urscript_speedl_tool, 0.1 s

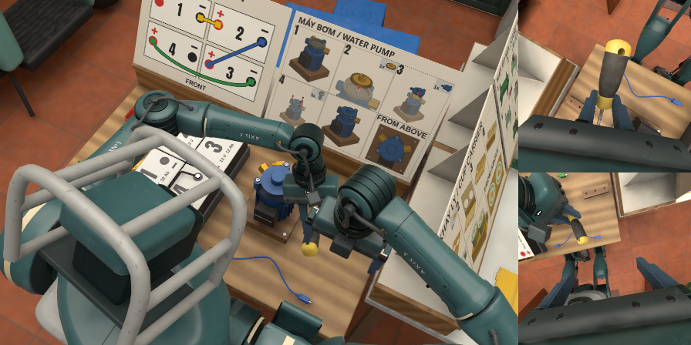R 167 791 330, 0 100 0, 88 0 -47, 110. L 152 967 464, 16 90 -42, -96 24 15, 26. Base. Camera 1163, 3 85 52, 100 -3 0

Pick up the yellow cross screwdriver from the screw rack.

speedl(in_tool([0.000, 0.000, 0.000, 0.00, 0.00, 0.00]), a=5) # right
rq_move(0) # right
speedl(in_tool([0.025, -0.006, -0.040, 0.38, 0.36, -0.36]), a=5) # left
rq_move(255) # left
set_base([0.000, 0.000, 0.00])
